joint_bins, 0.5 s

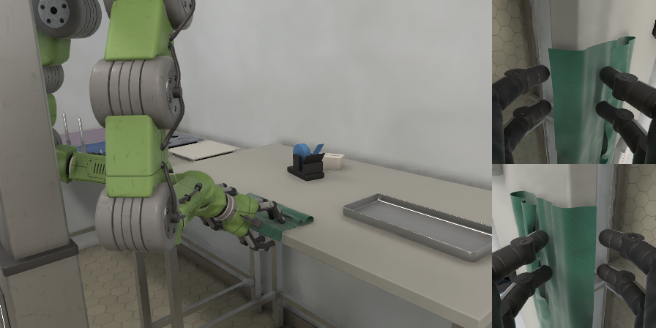R joints -45 -34 7 111 116 58 50, 401 -85 874, 82 0 -57, -57 0 -82, 43, tips 19 -29 147, 18 30 146, -18 30 147, -18 -29 147. L joints -46 -39 18 103 114 59 52, 401 78 871, 82 0 -58, 58 0 82, 43, tips 19 30 147, 18 -30 147, -18 -30 147, -18 30 147. Torso joints 809. Base. Camera -253 -847 1321, 59 76 -27, 78 -62 -4

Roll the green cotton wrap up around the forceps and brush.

126 126 130 131 128 132 126 88 128 128 128 128 128 128 128 128 128 128 128 128 127 127 130 131 129 130 126 87 128 128 128 128 128 128 128 128 128 128 128 128 128 128 128 128
